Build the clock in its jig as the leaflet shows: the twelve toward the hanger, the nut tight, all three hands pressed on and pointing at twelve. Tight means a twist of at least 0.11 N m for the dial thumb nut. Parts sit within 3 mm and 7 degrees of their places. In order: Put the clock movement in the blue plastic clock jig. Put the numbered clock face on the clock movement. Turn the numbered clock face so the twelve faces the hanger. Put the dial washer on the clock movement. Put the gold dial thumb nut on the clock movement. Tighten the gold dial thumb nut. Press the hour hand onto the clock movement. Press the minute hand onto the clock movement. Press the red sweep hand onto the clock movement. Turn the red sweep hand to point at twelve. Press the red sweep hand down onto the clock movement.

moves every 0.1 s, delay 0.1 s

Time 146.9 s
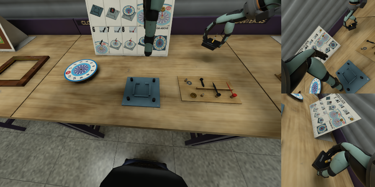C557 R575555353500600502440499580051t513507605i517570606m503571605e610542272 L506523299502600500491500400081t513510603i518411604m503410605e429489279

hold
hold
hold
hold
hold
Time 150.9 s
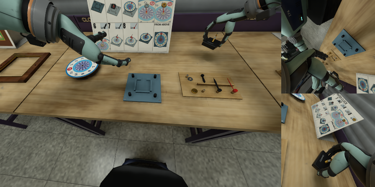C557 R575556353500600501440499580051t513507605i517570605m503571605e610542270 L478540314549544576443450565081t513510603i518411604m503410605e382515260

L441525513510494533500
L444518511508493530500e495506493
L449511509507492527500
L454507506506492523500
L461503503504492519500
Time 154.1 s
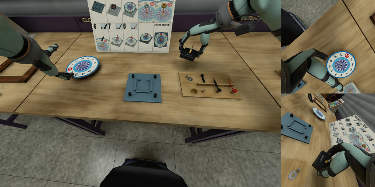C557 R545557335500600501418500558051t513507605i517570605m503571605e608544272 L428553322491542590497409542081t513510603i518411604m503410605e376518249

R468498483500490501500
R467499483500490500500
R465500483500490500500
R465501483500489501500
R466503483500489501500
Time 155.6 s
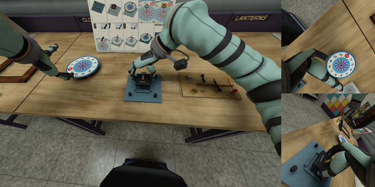C557 R500570313499600500400499509051t513507605i517570605m503571605e586553284 L428553322491542590497409542081t513510603i518411604m503410605e376518249

hold
R501498499
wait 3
R502499499
hold
R502498499
hold
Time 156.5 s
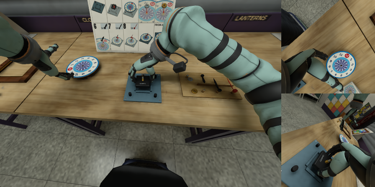C557 R500571312499600500400499508051t513507605i517570605m503571605e586554284 L428553322491542590497409542081t513510603i518411604m503410605e376518249

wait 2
R501499499
R501499500500501500500
R501501500
R501502499
R501503499500501500500
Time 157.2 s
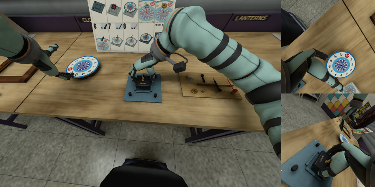C557 R500571313499600500400499509051t513507605i517570605m503571605e586554284 L428553322491542590497409542081t513510603i518411604m503410605e376518249

R500504499
R500505498
R501505498
R501504499
R501503500
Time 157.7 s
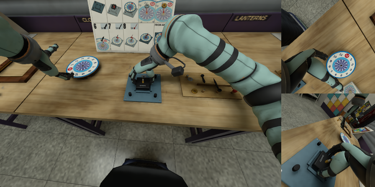C557 R500574313499600500400499510051t513507605i517570605m503570605e586556284 L428553322491542590497409542081t513510603i518411604m503410605e376518249

R501502500 L501499499
R501502501500501500500
hold
hold
R501501500
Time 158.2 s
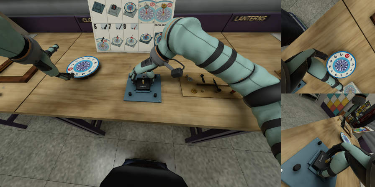C557 R500575313499600500401499510051t513506605i518569605m504570605e586557284 L428553323491542590497409542081t513510603i518411604m503410605e376518249

R501500500499500500500
R500499500498500500500
R500498500498501501500
R500499500497501501500
R500499500496500500500
R500499500496500500500
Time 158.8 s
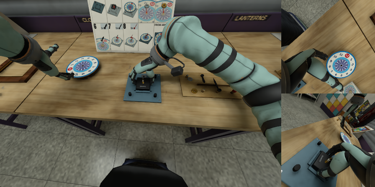C557 R500575313499600496401499511051t513506605i518569605m504570605e586557284 L428553322491542590497409542081t513510603i518411604m503410605e376518249

R500499500496501501500
R501500500496501501500
R501500500496500501500
hold
R500500499499500500500
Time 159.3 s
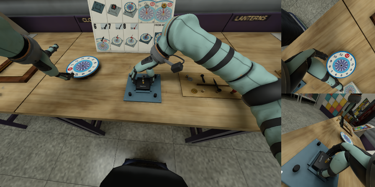C557 R500575313498599489401499511051t513506605i518569605m503570605e585557284 L428553322491542590497409542081t513510603i518411604m503410605e376518249

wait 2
R500499499
R500499498
R501499497
R501499496
R501500497
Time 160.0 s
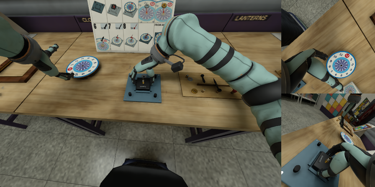C557 R500575312498599488401499511051t513506605i518569605m503570605e585556284 L428553322491542590497409542081t513510603i518411604m503410605e376518249

R501500499
hold
hold
R501500499t501511500i500494500m500497500
Rt501500500i500499500m500499500e497505499
Rt500499500i500501500m500501500
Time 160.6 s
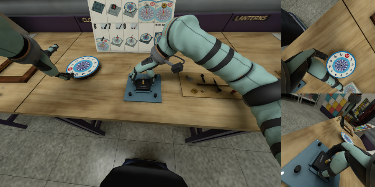C557 R500576312498599488401499511051t512506605i518569605m503570605e585557284 L428553322491542590497409542081t513510603i518411604m503410605e376518249

Rt500499500i500502500m500502500
Rt500499500i500502500m500503500
Rt500498500i500503500m500504500
Rt500494500i500507500m500509500
Rt500496500m500510500
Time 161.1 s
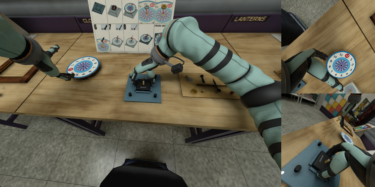C557 R500576313498599488401499511056t513503605i518572605m504572605e585558284 L428554323491542590497409542081t513510603i518411604m503410605e376518249

Rt500499500m500509501
Rt500501500m500503500
Rm500498500
hold
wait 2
R500494499
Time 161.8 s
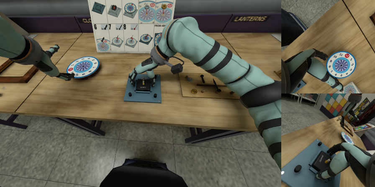C557 R500576313498599488401499511066t513500605i518578605m504579605e585558284 L428554323491542590497409542081t513510603i518411604m503410605e376518249

R500490499501500500500
R501485500503500500500
R502479501504500500500
R504474501505500500500
R507472500506499499500
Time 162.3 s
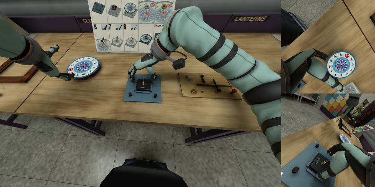C557 R500570313498600491401499511066t513500605i518578605m504579605e585554285 L428554322491542590497409542081t513510603i518411604m503410605e376518249

R512476500506499499500
R516482501504499500500
R521487501502499500500
R526490500501498500500
R529493500
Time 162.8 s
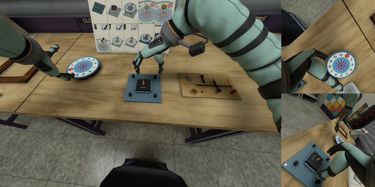C557 R507560314499600500400499509066t513500605i518578605m504579605e590547284 L428554323491542590497409542081t513510603i518411604m503410605e377518249

R531494502500499500500
R532496504
R531497505500498500500
R530499504
R528500503500498499500
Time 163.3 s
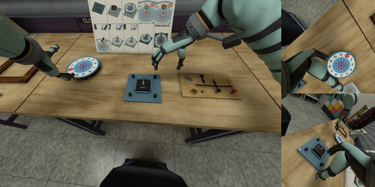C557 R524558316498600500400498506066t513500605i518578605m504579605e600547278 L428554323491542590497409542081t513510603i518411604m503410605e376518249

R528502503
R529504504499498500500
R529504504
R528504503500499499500e508506493
R525504503500499499500
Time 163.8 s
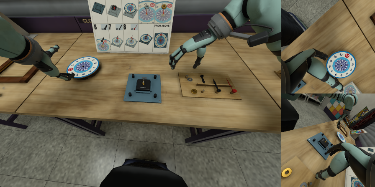C557 R539559319498600500400498503066t513500605i518578605m504579605e608548272 L428554323491542590497409542081t513510603i518411604m503410605e376518249

R521504502500498500500
R516503501
R511500500
R505499499
R501499499
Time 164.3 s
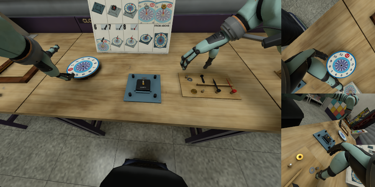C557 R550562320498600500400498501066t513500605i518578605m504579605e611550269 L428554323491542590497409542081t513510603i518411604m503410605e376518249

hold
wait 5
Lt499492501i500501500m500512500
Lt498485502i501508502m500515501
Lt499471502i501509502m500515500
Lt499472500i500511502m500513500
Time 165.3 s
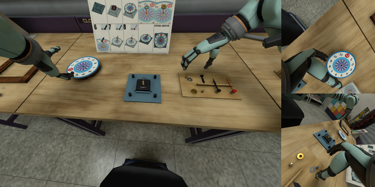C557 R550562320499600500400499501066t513500605i518578605m504579605e611549269 L428554323491542590497409542073t512503605i518414605m503420606e376518249

Lt502471496i500509501m500510499
Lt504473493i500507500
Lt505475491i500505500m500503500
Lt504479491i499505499
Lt503484492i499505499
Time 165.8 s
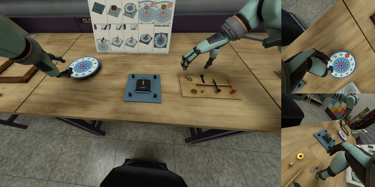C557 R550562320499600500400499501066t513500605i518578605m504579605e611549269 L428554323491542590497409542017t515460600i518428607m504434605e376518249

Lt502491495i500505499
hold
hold
Lt498506505i500501500
Lt497512509
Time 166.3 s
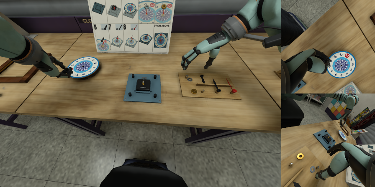C557 R550562320499600500400499501066t513500605i518578605m504579605e611549269 L428554323491542590497409542000t518445592i518434606m504435605e376518249

hold
hold
hold
Lt500501500
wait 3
L500500499499500500500
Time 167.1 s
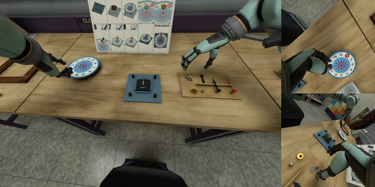C557 R550562320499600500400499501066t513500605i518578605m504579605e611549269 L428554323491542590497409542010t515457601i518434606m504435605e376518249

L499502499
R500499499 L499506500497500500500
L499510501496500500500
L499513501496500499500
L499514500495499499500
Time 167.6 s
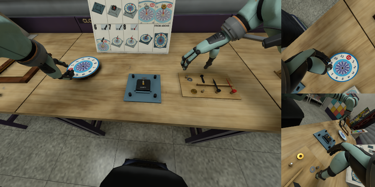C557 R550562320499600500400499501066t513500605i518578605m504579605e611550269 L428558323491546588497411546010t515457601i518434606m504435605e377518250

L499514500494500500500
L499514500495500500500
L500514500497500500500
L500514499498500500500
L500513499
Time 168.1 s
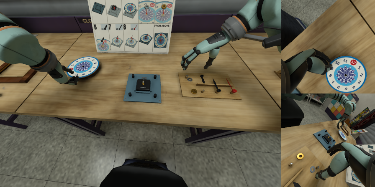C557 R550562320499600500400499501066t513500605i518578605m504579605e611550269 L427567324491554584496416554010t515457601i518434606m504435605e377520253

L500511500
L500507499
L500504498
hold
hold
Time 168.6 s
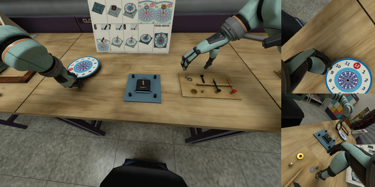C557 R550562320499600500400499501066t513500605i518578605m504579605e611550269 L427572324491554584496416554010t515457601i518434606m504435605e377521253

hold
L500499500
L500500500
L500501501
L500501502
L500500503
L500499504
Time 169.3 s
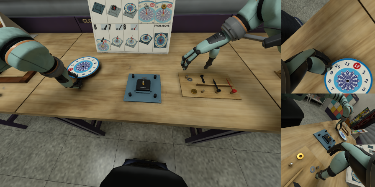C557 R550562320499600500400499501066t513500605i518578605m504579605e611550269 L427573325491554584496416554010t515457601i518434606m504435605e377521254

L500499505
L500499506
L500498505
L500498504
L500498504
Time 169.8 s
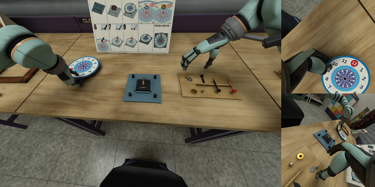C557 R550562320499600500400499501066t513500605i518578605m504579605e611550269 L427574328491554584496416554010t515457601i518434606m504435605e378521256

L500498503
L500498502
hold
L500498500
hold
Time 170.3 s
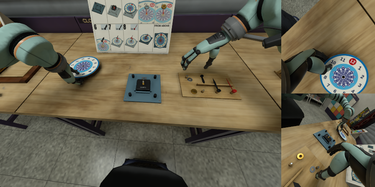C557 R550562320499600500400499501066t513500605i518578605m504579605e611550269 L427573330491554584496416554010t515457601i518434606m504435605e379522257

hold
Lt502489493
hold
Lt502491494
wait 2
Li499501499
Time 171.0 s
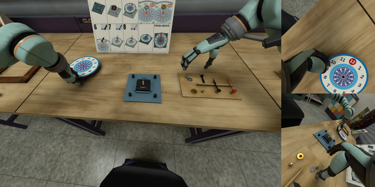C557 R550562320499600500400499501066t513500605i518578605m504579605e611550269 L427573330491554584496416554000t517446594i517435605m504435605e379522257

Lt501499499
Li499502499
Lt501499499i500501500
Lt501499500i501501501
Li501502501
Lt500499500i502502501
Lt499499500i501505500m500506500
Lt498500501i501504501m499504501
Lt498500501i501504501m499504501
Lt498500500i501504501m499504501
hold
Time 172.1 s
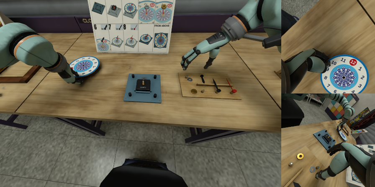C557 R550562320499600500400499501066t513500605i518578605m504579605e611550269 L427573330491554584496416554000t517447596i519436607m503437607e379522257

Lt499499498i499504500m500504501
Li498505500m501504501
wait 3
L500497499
L500495499
L500493499
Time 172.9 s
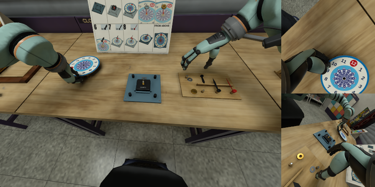C557 R550562320499600500400499501066t513500605i518578605m504579605e611550269 L427573330491554584496416554000t515450596i518439608m503441609e379521257

L500492498
L500491498
L501490498
L500490498
L500490499
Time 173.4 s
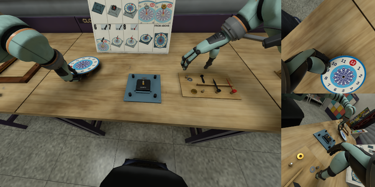C557 R550562320499600500400499501066t513500605i518578605m504579605e611550269 L427570330491554584496416554000t515450596i518439608m503441609e379521257

L500490499
L500492499
L500494500
L500495500
hold
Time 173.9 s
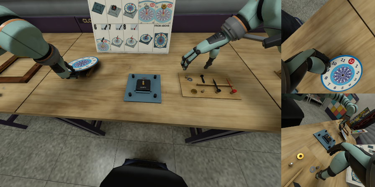C557 R550562320499600500400499501066t513500605i518578605m504579605e611550269 L426566330491554584496416554000t515450596i518439608m503441609e379520256

L500497499
hold
hold
L501498498501500500500
L501497498502500500500
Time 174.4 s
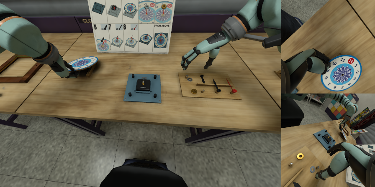C557 R550562320499600500400499501066t513500605i518578605m504579605e611550269 L426565330491554584496416554000t515450596i518439608m503441609e379520256

hold
L500496498502500501500
L500496498502500501500
L501497498502500500500
hold
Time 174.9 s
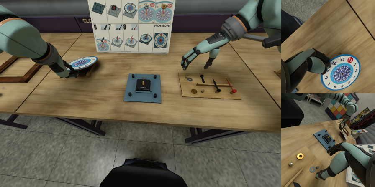C557 R550562320499600500400499501066t513500605i518578605m504579605e611550269 L426564329490551585497414551000t515450596i518439608m503441609e378520255

hold
hold
L500496499
L501494499
L501494499
L500495500
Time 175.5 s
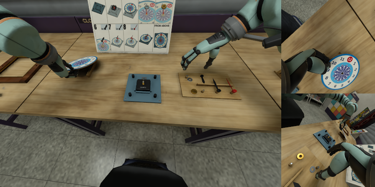C557 R550562320499600500400499501066t513500605i518578605m504579605e611550269 L427563329491551586496414550000t515450596i518439608m503441609e378520255

L500495500
L500495499
hold
hold
hold
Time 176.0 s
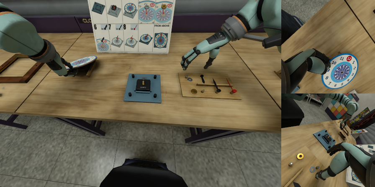C557 R550562320499600500400499501066t513500605i518578605m504579605e611550269 L427562330491551586497414551000t515450596i518439608m503441609e378519255

L500499499
L500501499
L500503499
L500504500
L501506500499500500500
L501507499
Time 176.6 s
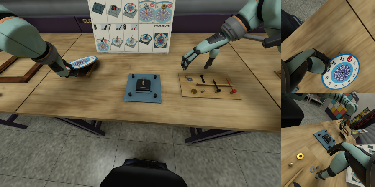C557 R550562320499600500400499501066t513500605i518578605m504579605e611550269 L427564330490551586496414551000t515450596i518439608m503441609e378520255

L501507498499500500500
L500507498
L500506498499500500500
L500506498
L499506499499500499500
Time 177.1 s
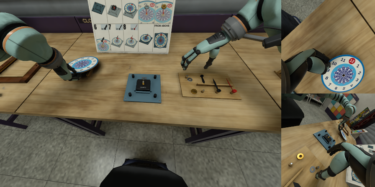C557 R550562320499600500400499501066t513500605i518578605m504579605e611550269 L427569330490553584496415553000t515450596i518439608m503441609e379521256

L499506500
L500506499
L501505499499500500500
L500503499
L500501499
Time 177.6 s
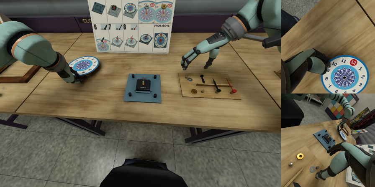C557 R550562320499600500400499501066t513500605i518578605m504579605e611550269 L427573330491554584496416554000t515449596i518439608m503441609e379522257

L500500499
hold
hold
hold
Lt499512507i500494500m500494500
Lt500516508m500495500
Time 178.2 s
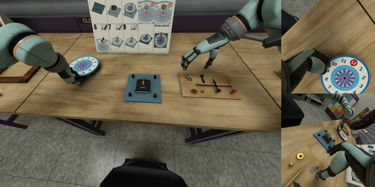C557 R550562320499600500400499501066t513500605i518578605m504579605e611550269 L426574330491554584496416554000t515450596i518439608m503441609e378522257

Lt501517507i500493500m500495499
Lt500505502i500497500m500498500
Lt499497499i500500499m500499500
Li500497499m500498498
Lm500497499
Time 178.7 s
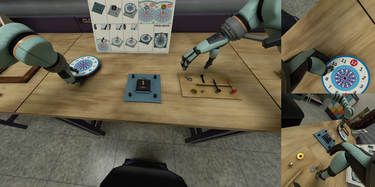C557 R550562320499600500400499501066t513500605i518578605m504579605e611550269 L426573330491554584496416554016t515462603i518433607m503435609e378522257

Li500498499m500497499
Li500499499m500499498
Li500500499
Li500501499
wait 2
L501498499501500500500
hold
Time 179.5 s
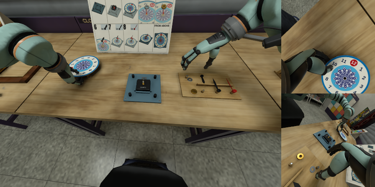C557 R550562320499600500400499501066t513500605i518578605m504579605e611550269 L426573330491554584496416554015t514460602i518431605m503433605e378522257

L500499499502500500500
L499499499504500500500
L498498499504500501500
L498499500504500501500m501500500
L499499501504500500500
